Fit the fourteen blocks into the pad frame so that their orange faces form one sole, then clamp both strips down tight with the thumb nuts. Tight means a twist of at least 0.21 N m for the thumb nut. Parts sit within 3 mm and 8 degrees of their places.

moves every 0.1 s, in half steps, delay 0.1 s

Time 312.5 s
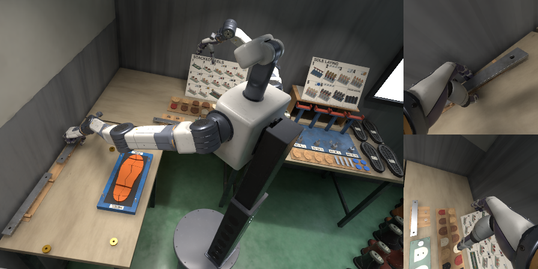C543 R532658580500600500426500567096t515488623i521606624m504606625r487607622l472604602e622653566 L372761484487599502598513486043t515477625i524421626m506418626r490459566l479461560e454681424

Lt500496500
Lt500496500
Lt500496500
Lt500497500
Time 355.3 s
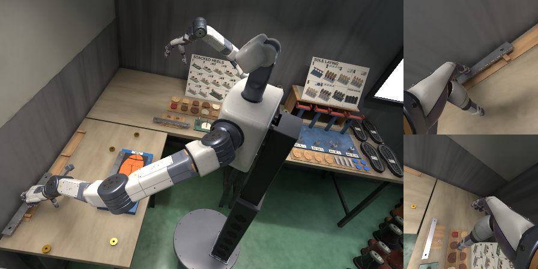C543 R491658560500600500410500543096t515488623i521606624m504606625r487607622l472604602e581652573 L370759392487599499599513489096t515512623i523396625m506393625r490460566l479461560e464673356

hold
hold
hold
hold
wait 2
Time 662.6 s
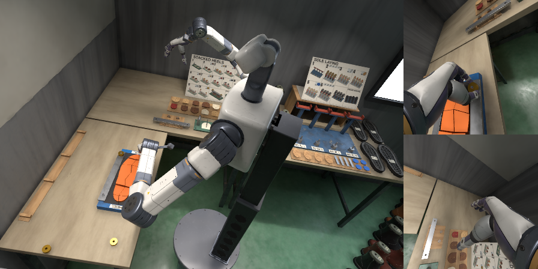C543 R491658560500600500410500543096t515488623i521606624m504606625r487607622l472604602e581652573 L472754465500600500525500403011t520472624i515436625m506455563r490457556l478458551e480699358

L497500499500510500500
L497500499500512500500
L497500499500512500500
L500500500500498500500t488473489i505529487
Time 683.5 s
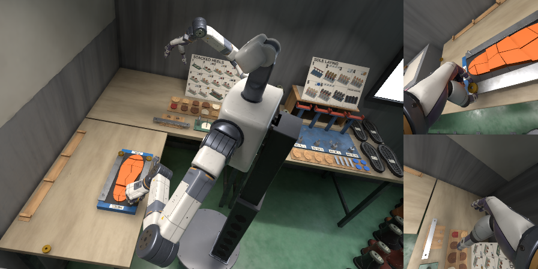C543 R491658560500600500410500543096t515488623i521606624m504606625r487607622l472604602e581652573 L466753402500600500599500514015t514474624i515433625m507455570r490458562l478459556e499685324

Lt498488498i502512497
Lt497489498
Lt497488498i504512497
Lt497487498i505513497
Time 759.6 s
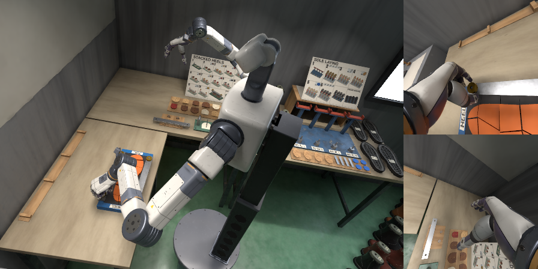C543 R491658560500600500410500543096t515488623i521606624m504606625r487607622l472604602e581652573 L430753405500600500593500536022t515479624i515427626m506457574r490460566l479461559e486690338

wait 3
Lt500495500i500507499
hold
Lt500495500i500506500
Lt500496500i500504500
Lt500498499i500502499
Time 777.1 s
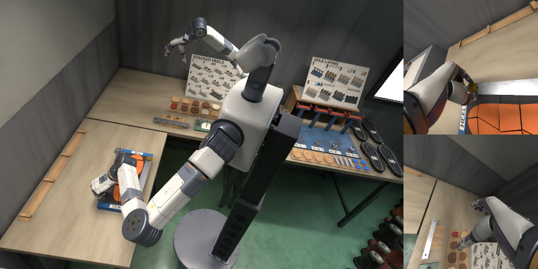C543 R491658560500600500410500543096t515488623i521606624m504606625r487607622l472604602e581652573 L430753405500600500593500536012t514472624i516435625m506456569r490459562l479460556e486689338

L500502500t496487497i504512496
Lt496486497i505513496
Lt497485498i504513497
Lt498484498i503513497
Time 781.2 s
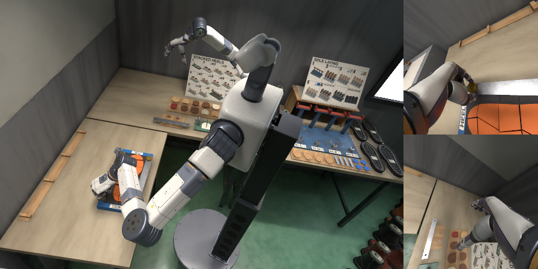C543 R491658560500600500410500543096t515488623i521606624m504606625r487607622l472604602e581652573 L430753405500600500593501536013t511473624i518434626m506456569r490459562l479460556e486690339

Lt497484497i504514496
Lt499484498i502514497
Lt501484498i500514496
Lt502485498
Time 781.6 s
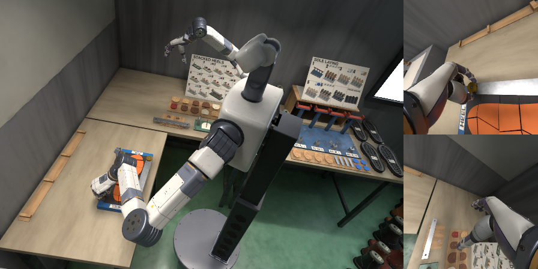C543 R491658560500600500410500543096t515488623i521606624m504606625r487607622l472604602e581652573 L430753405500600500593500536006t503469624i528439625m506456569r490459562l479460556e486690339

Lt496499500i503500500
Lt495502500i504497500
Lt497504500i502495500
Lt504506500i497493500
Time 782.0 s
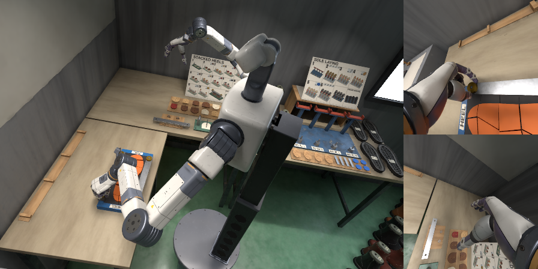C543 R491658560500600500410500543096t515488623i521606624m504606625r487607622l472604602e581652573 L430753405500600500593500536006t497468624i532439625m506456569r490459562l479460556e486690338

Lt511508500i489492500
Lt515508500i485493500
Lt513504500i488498500
Lt507497499i494504499
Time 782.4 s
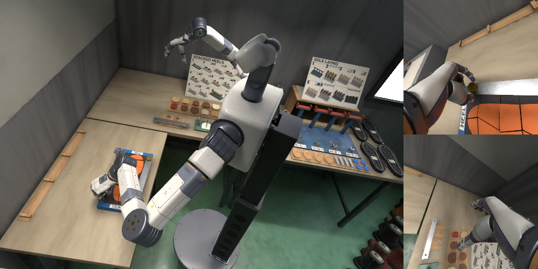C543 R491658560500600500410500543096t515488623i521606624m504606625r487607622l472604602e581652573 L430753405500600500593500536019t510477625i519430625m506456569r490459562l479460556e486690338

Lt503489498i499511498
Lt502486497i501514497
Lt499488498i502512498
Lt498489498
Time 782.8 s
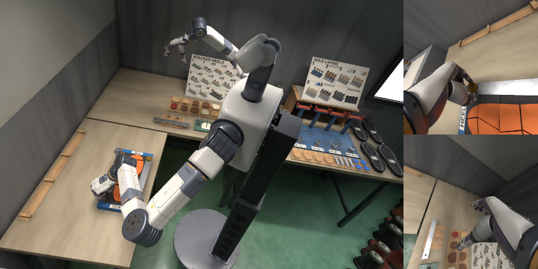C543 R491658560500600500410500543096t515488623i521606624m504606625r487607622l472604602e581652573 L430753405500600500593500536012t515473624i515434625m506456569r490459562l479460556e486690338

Lt497488497i504512497
Lt496487497i504512497
Lt496486497i504513496
Lt497485498i504513497
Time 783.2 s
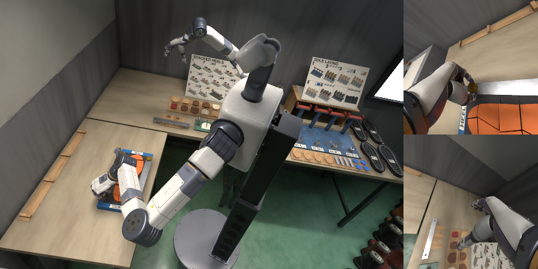C543 R491658560500600500410500543096t515488623i521606624m504606625r487607622l472604602e581652573 L430753405500600500593500536011t509472624i520435625m506456569r490459562l479460556e486690338

Lt498485498i503514497
Lt500484498i502514497
Lt502485498
Lt497498500i503501500
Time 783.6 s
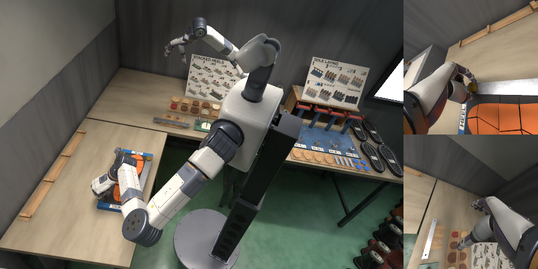C543 R491658560500600500410500543096t515488623i521606624m504606625r487607622l472604602e581652573 L430753405500600500593500536004t501467624i528440625m506456569r490459562l479460556e486690338

Lt495501500i504497500
Lt496502500i504496500
Lt501505500i499494500
Lt509508500i492492500
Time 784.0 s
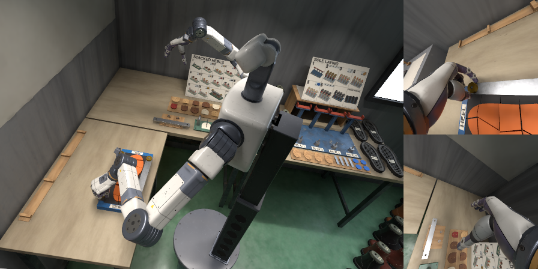C543 R491658560500600500410500543096t515488623i521606624m504606625r487607622l472604602e581652573 L430753405500600500593500536007t496468624i532438625m506456569r490459562l479460556e486690338

Lt514508500i486492500
Lt514506500i486495500
Lt510500499i492502499
Lt505492498i498509498
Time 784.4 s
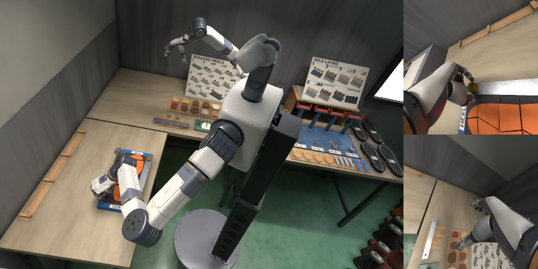C543 R491658560500600500410500543096t515488623i521606624m504606625r487607622l472604602e581652573 L430753405500600500593500536019t512477625i517429625m506456569r490459562l479460556e486690338

Lt502487498i501514498
Lt498488498i501513498
Li502511498
Lt497488497i503511497
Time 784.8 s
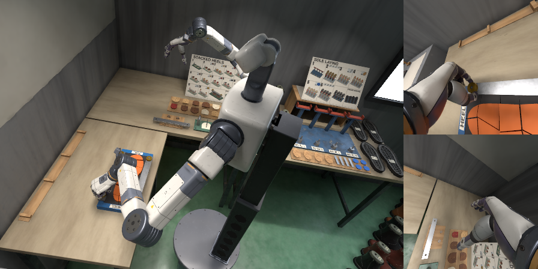C543 R491658560500600500410500543096t515488623i521606624m504606625r487607622l472604602e581652573 L430753405500600500593500536012t514473624i516435625m506456569r490459562l479460556e486690338

Lt497488497i504512496
Lt496487497i504512496
Lt497485498i504513497
Lt497484498i503513497
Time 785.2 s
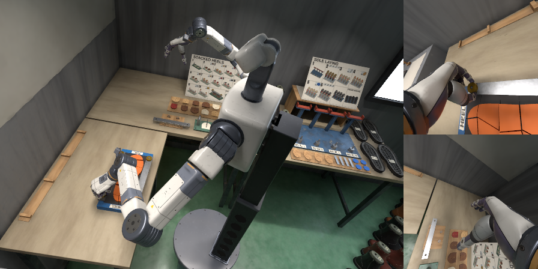C543 R491658560500600500410500543096t515488623i521606624m504606625r487607622l472604602e581652573 L430753405500600500593500536011t508472624i521436625m506456569r490459562l479460556e486690339

Lt499484498i502513497
L499502498t501484498i501513497
Lt497497500i504502500
Lt496500500i504499500
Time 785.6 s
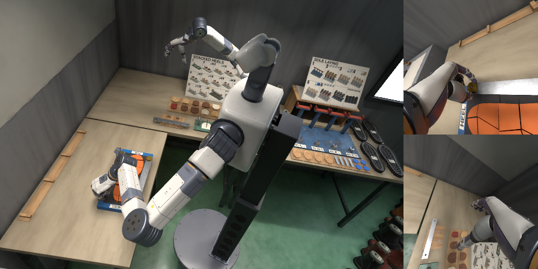C543 R491658560500600500410500543096t515488623i521606624m504606625r487607622l472604602e581652573 L430753405500600500593500536004t501467624i529440625m506456569r490459562l479460556e486690338

Lt495502500i504497500
Lt498503500i501496500
Lt505506500i495493500
Lt513508500i488492500
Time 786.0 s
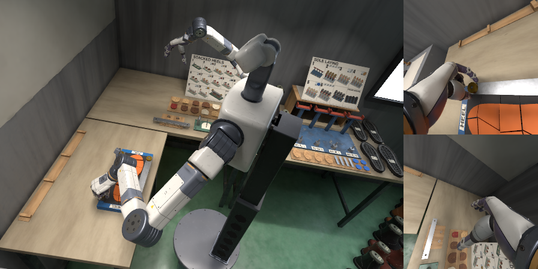C543 R491658560500600500410500543096t515488623i521606624m504606625r487607622l472604602e581652573 L430753405500600500593500536009t497470625i532437625m506456569r490459562l479460556e486690338

Lt516507500i485494500
Lt512502499i489499499
Lt506495499i495506499
Lt503488498i500511498
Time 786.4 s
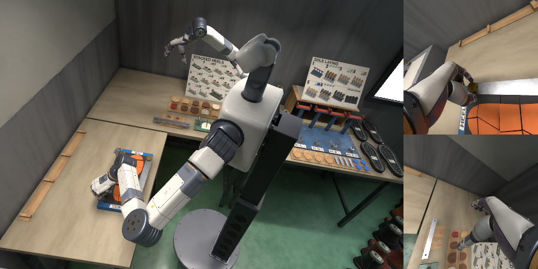C543 R491658560500600500410500543096t515488623i521606624m504606625r487607622l472604602e581652573 L430753405500600500593500536017t514476624i516431625m506456569r490459562l479460556e486690338

Lt501487498i501513498
Lt498488497i502512497
Li503512497
Lt497488497i504512497
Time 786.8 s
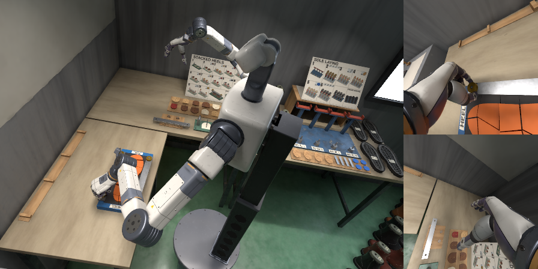C543 R491658560500600500410500543096t515488623i521606624m504606625r487607622l472604602e581652573 L430753405500600500593500536012t514472624i516434625m506456569r490459562l479460556e486690338

Lt496487497i504512497
Lt496486498i504513497
Lt497485498i504513497
Lt498484498i503514497
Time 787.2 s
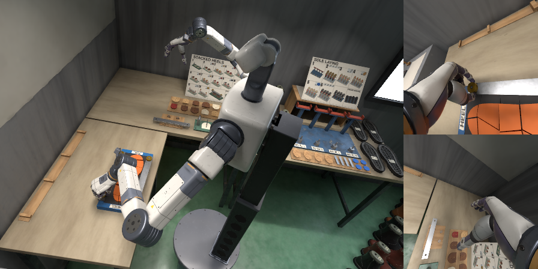C543 R491658560500600500410500543096t515488623i521606624m504606625r487607622l472604602e581652573 L430753405500600500593500536010t507471624i522436625m506456569r490459562l479460556e486690338

Lt500484498i501514497
Lt502485498i499513496
Lt497498500i503500500
Lt495501500i504497500
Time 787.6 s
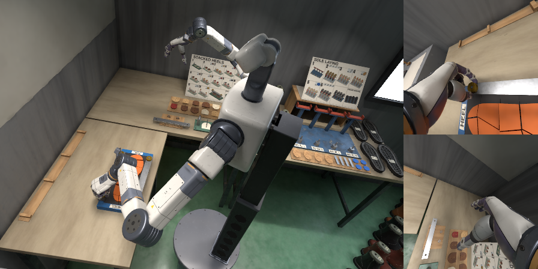C543 R491658560500600500410500543096t515488623i521606624m504606625r487607622l472604602e581652573 L430753405500600500593500536004t499467624i529441625m506456569r490459562l479460556e486690338

Lt497502500i503496500
Lt502505500i498494500
Lt510508500i491492500
Lt516508500i486493500
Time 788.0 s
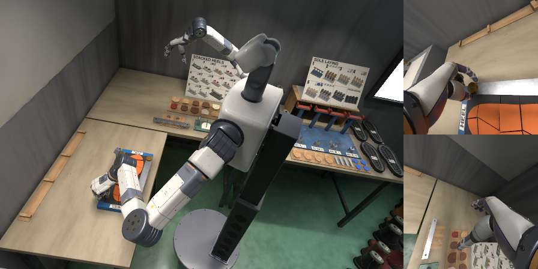C543 R491658560500600500410500543096t515488623i521606624m504606625r487607622l472604602e581652573 L430753405500600500593500536013t501472625i528433626m506456569r490459562l479460556e486690338

Lt514504499i487497499
Lt508498499i492503499
Lt503491498i498509498
Lt502487498i501513498
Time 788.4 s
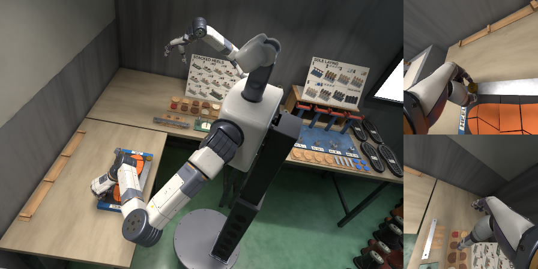C543 R491658560500600500410500543096t515488623i521606624m504606625r487607622l472604602e581652573 L430753405500600500593500536016t514475624i515432625m506456569r490459562l479460556e486690338

Lt499487498i502513498
Lt498488497
Lt497488497i503512497
Lt497487497i504513496
Lt496486497i505513496
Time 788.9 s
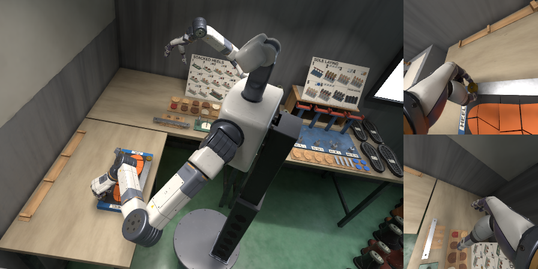C543 R491658560500600500410500543096t515488623i521606624m504606625r487607622l472604602e581652573 L430753405500600500593500536013t513473624i516434625m506456569r490459562l479460556e486690338

Lt497485497i505514496
Lt498484498i504514497
Lt499483498i502514497
Li499514496
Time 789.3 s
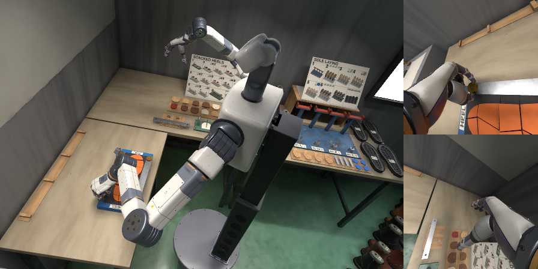C543 R491658560500600500410500543096t515488623i521606624m504606625r487607622l472604602e581652573 L430753405500600500593500536009t505471624i525437625m506456569r490459562l479460556e486690338

Lt496497500i502502500
Lt496500500i504498500
Lt496501500i504497500
Lt500503500i501495500
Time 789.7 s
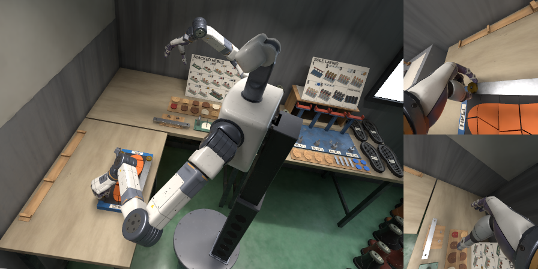C543 R491658560500600500410500543096t515488623i521606624m504606625r487607622l472604602e581652573 L430753405500600500593500536006t498469625i531439625m506456569r490459562l479460556e486690338

Lt507507500i494493500
Lt514508500i487492500
Lt515507500i485494500
Lt510501499i490500499
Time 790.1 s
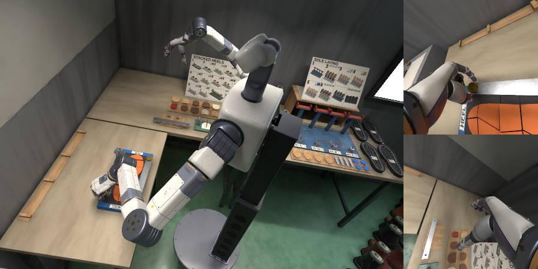C543 R491658560500600500410500543096t515488623i521606624m504606625r487607622l472604602e581652573 L430753405500600500593500536015t505474625i525432625m506456569r490459562l479460556e486690338

Lt505493499i496507499
Lt502487498i500513498
Lt501486498i501513498
Lt498488497i502513497
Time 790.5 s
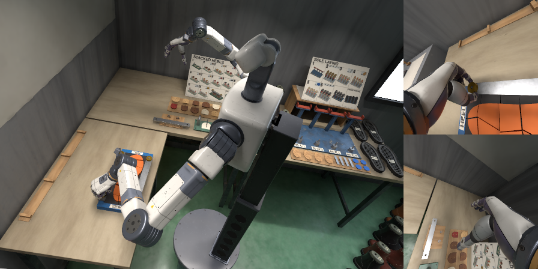C543 R491658560500600500410500543096t515488623i521606624m504606625r487607622l472604602e581652573 L430753405500600500593500536014t515474624i515433625m506456569r490459562l479460556e486690338

Lt497488497i503513497
Lt496487497i504513497
Lt496486497i504514496
Lt496485497i504514496
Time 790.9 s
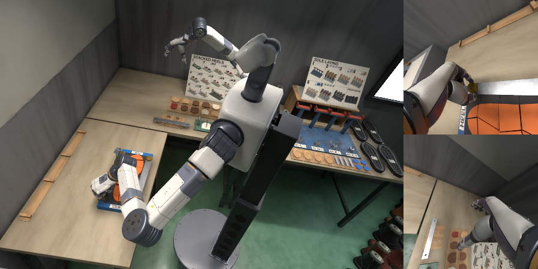C543 R491658560500600500410500543096t515488623i521606624m504606625r487607622l472604602e581652573 L430753405500600500593500536013t512473624i518434626m506456569r490459562l479460556e486690338

Lt498484497i504514496
Lt499484498i503514497
Lt501484498i501514496
hold
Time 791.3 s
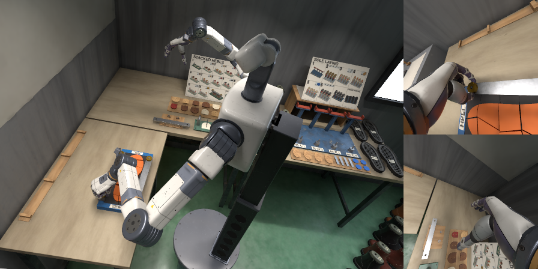C543 R491658560500600500410500543096t515488623i521606624m504606625r487607622l472604602e581652573 L430753405500600500593500536007t503469624i526438625m506456569r490459562l479460556e486690338

Lt496500500i503500500
Lt495502500i504497500
Lt497504500i502496500
Lt504506500i497493500
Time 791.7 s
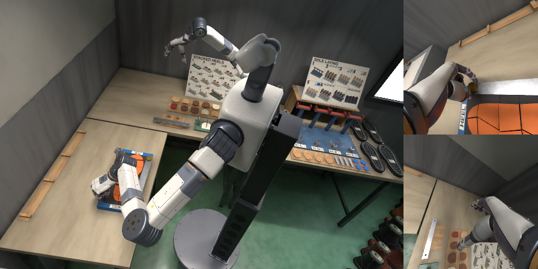C543 R491658560500600500410500543096t515488623i521606624m504606625r487607622l472604602e581652573 L430753405500600500593500536006t497468624i532439625m506456569r490459562l479460556e486690338

Lt512508500i490492500
Lt516508500i486493500
Lt512504500i488498500
Lt507497499i494504499
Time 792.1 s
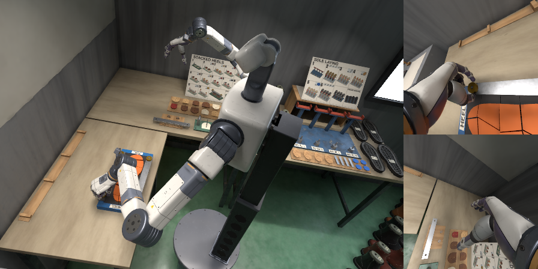C543 R491658560500600500410500543096t515488623i521606624m504606625r487607622l472604602e581652573 L430753405500600500593500536019t511476624i519430625m506456569r490459562l479460556e486690338

Lt503489498i499511498
Lt502486498i501513498
Lt498488498i501512498
Li502512497
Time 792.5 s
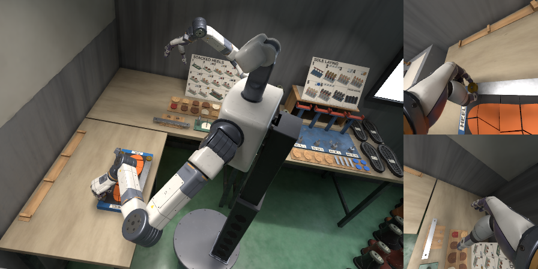C543 R491658560500600500410500543096t515488623i521606624m504606625r487607622l472604602e581652573 L430753405500600500593500536012t515472624i516434625m506456569r490459562l479460556e486690338

L500502500t496488497i503512497
Lt496487497i504512497
Lt496486497i505513496
Lt497485498i504513497
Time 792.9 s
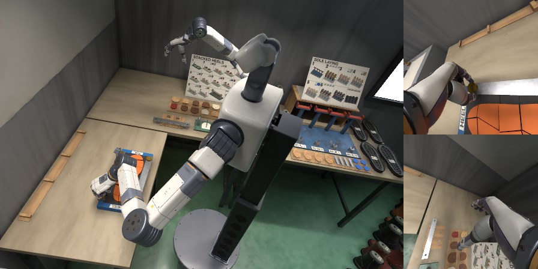C543 R491658560500600500410500543096t515488623i521606624m504606625r487607622l472604602e581652573 L430753405500600500593500536011t509472624i519435625m506456569r490459562l479460556e486690338

Lt498485498i503514497
Lt500485498i502514497
Lt502485498
Lt497498500i503501500
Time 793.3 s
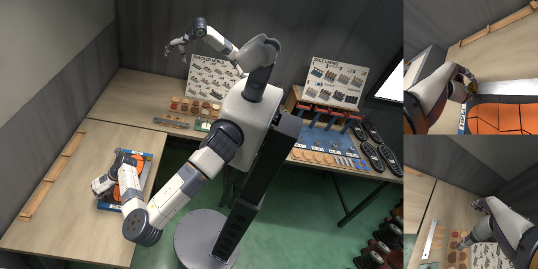C543 R491658560500600500410500543096t515488623i521606624m504606625r487607622l472604602e581652573 L430753405500600500593500536004t501467624i528441625m506456569r490459562l479460556e486690338

Lt495501500i504497500
Lt496503500i504496500
Lt501505500i499494500
Lt509508500i492492500
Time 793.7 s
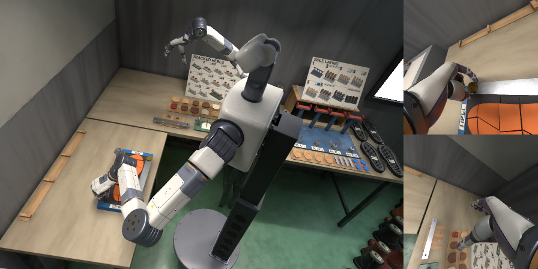C543 R491659560500600500410500543096t515488623i521606624m504606625r487607622l472604602e581652573 L430754405500600500593500536007t497469624i533438625m506456569r490459562l479460556e486690338

Lt515508500i486492500
Lt514506500i486495500
Lt509500499i491502499
Lt504492499i497509499
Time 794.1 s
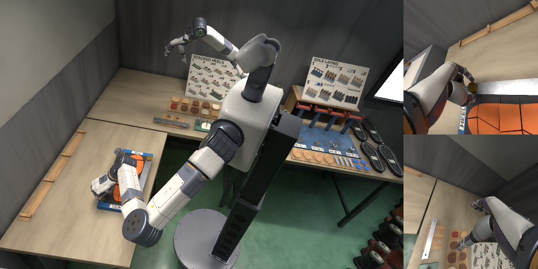C543 R491658560500600500410500543096t515488623i521606624m504606625r487607622l472604602e581652573 L430753405500600500593500536019t513477625i517429625m506456569r490459562l479460556e486690338

Lt502487498i501514498
Lt499487498i502513498
Lt498488497
Lt497488497i503512497
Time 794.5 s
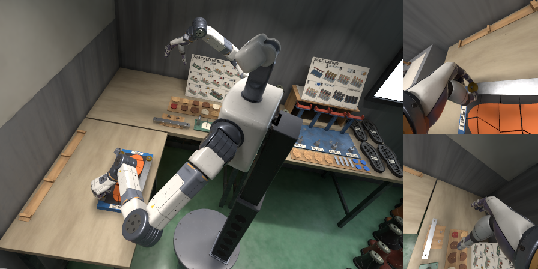C543 R491658560500600500410500543096t515488623i521606624m504606625r487607622l472604602e581652573 L430753405500600500593500536012t514472624i516434625m506456569r490459562l479460556e486690338

Lt497488497i504512496
Lt497487497i505513496
Lt497486497i505513496
Lt497484498i503513497
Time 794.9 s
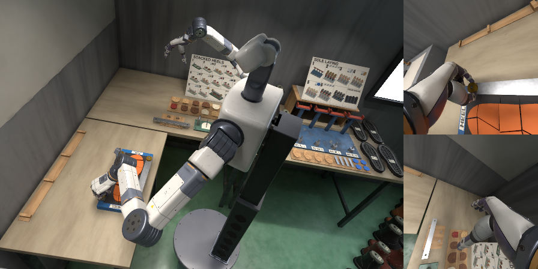C543 R491658560500600500410500543096t515488623i521606624m504606625r487607622l472604602e581652573 L430753405500600500593500536011t509472624i521436625m506456569r490459562l479460556e486690338

Lt499484498i502514496
Li500513497
Lt497497500i503502500
Lt496500500i503499500
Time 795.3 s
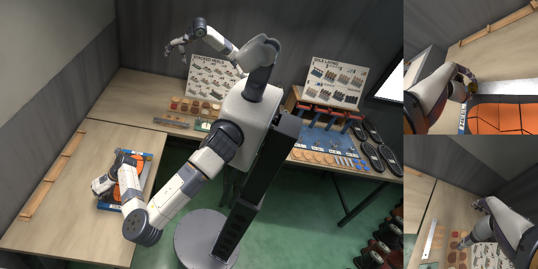C543 R491658560500600500410500543096t515488623i521606624m504606625r487607622l472604602e581652573 L430753405500600500593500536004t501467624i528440625m506456569r490459562l479460556e486690338

Lt495501500i504497500
Lt499503500i502496500
Lt505507500i495493500
Lt513508500i488492500
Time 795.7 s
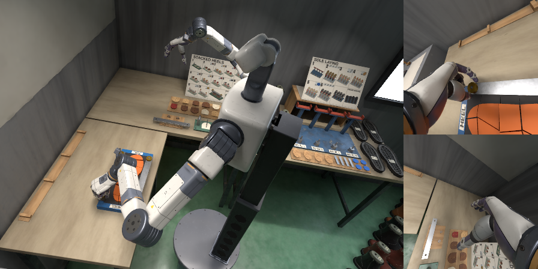C543 R491658560500600500410500543096t515488623i521606624m504606625r487607622l472604602e581652573 L430753405500600500593500536007t497469624i532437625m506456569r490459562l479460556e486690338

Lt516507500i485494500
Lt512502500i489499500
Lt506495499i495506499
Lt502488498i499512498
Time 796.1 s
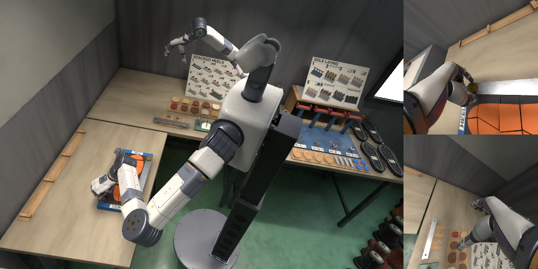C543 R491658560500600500410500543096t515488623i521606624m504606625r487607622l472604602e581652573 L430753405500600500593500536019t513477624i517430625m506456569r490459562l479460556e486690338

Lt501486497i501513497
Lt498488497i502512497
Lt498488497i503512497
Lt497488497i504512497
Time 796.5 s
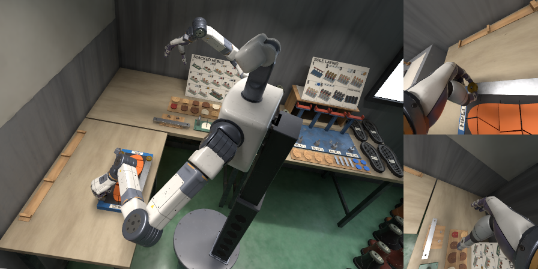C543 R491658560500600500410500543096t515488623i521606624m504606625r487607622l472604602e581652573 L430753405500600500593500536012t514473624i516434625m506456569r490459562l479460556e486690338

Lt496487498i504512497
Lt496486498i505513497
Lt496485498i504514497
Lt498484498i503514497
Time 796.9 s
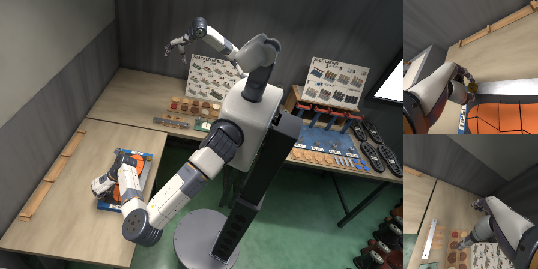C543 R491658560500600500410500543096t515488623i521606624m504606625r487607622l472604602e581652573 L430753405500600500593500536010t507471625i523436625m506456569r490459562l479460556e486690338

Lt500484498i501514496
Lt502484498i499513496
Lt497498500i503500500
Lt496502500i504497500
